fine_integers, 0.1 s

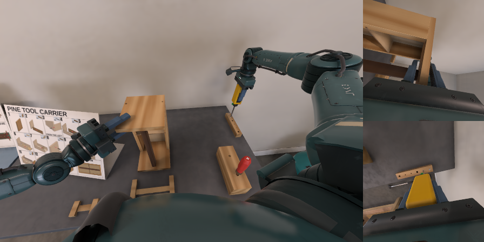R 504 -576 192, 0 -1 -100, 94 -34 1, 42. L 451 -6 291, 41 -91 0, 0 0 100, 32. Base. Head -26 45. Camera 103 -35 591, 64 -31 -70, -44 -90 0
50359,-57596,19199,25647,17946,-75,4181,45107,-557,29105,15440,3354,3308,3178,0,0,0,-4502,7814

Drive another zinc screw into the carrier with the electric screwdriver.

50361,-57596,18999,25651,17951,-94,3184,45114,-563,29097,15441,3355,3308,3178,0,1,0,-4488,7814
